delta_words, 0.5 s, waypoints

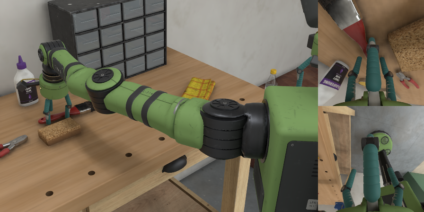R 430 512 956, 0 100 0, 100 0 -9, 102. L -331 663 1077, -14 98 15, 58 21 -79, 59. Camera 686, 0 51 86, 100 1 0

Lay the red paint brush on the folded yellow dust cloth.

R right 0 L down 13 tipaway 0 close 3
